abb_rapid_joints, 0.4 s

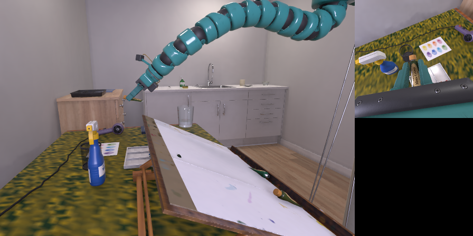R joints 4 35 -3 -11 -51 -7 -121, 948 -246 292, 69 -27 -67, -28 -95 9, 21. Torso joints 784. Camera 935 609 388, -20 -96 -22, -98 20 -1
MoveAbsJ [3.5,34.7,-3.3,-11.1,-50.8,-7.3,-120.6], vmax, fine, tool0;
g_MoveTo 21.2;
Set_torso [783.6];

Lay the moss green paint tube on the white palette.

MoveAbsJ [14.5,33.5,-5.6,-11.4,-30.2,-3.7,-148.5], vmax, fine, tool0;
g_MoveTo 17.5;
